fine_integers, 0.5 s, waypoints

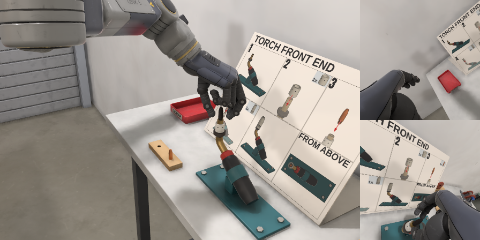R 589 -329 173, 8 -5 -100, 79 -61 9, 23, tips 15 28 124, 24 66 125, 6 66 125, -10 40 66, -21 39 60. L 520 31 360, 0 0 -100, -100 0 0, 96, tips 15 12 123, 21 -106 124, 4 -106 125, -13 -107 122, -28 -104 102. Base. Camera 206 -890 524, 40 78 -48, 89 -45 0
58944,-32947,17278,27452,13504,682,2267,1481,2819,12443,2371,6578,12547,631,6594,12548,-1021,4036,6619,-2149,3900,5956,51973,3122,35959,-22214,22213,52,9600,1505,1200,12308,2110,-10566,12423,401,-10620,12530,-1254,-10689,12155,-2815,-10437,10222,0,0,0

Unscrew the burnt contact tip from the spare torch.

59071,-32812,17128,30060,5138,198,2254,1484,2741,12494,2336,6632,12543,633,6578,12542,-1038,4031,6544,-2071,3908,5964,51974,3107,35962,-22212,22215,55,9600,1505,1200,12308,2110,-10566,12423,400,-10620,12530,-1254,-10689,12155,-2815,-10437,10222,0,1,0
